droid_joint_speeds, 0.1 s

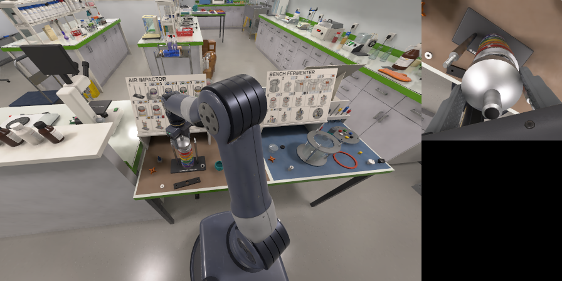R joints -29 34 77 0 69 -20, 480 236 226, -1 0 -100, 76 -65 0, 71. Torso joints 528. Base. Head -6 49. Camera 19 146 751, 65 -7 -75, -11 -99 0

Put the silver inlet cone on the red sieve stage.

[0.00, 0.10, 0.07, 0.00, -0.17, 0.00, 0.41, 0.000, 0.000, 0.000, 0.00, 0.00, 0.00]
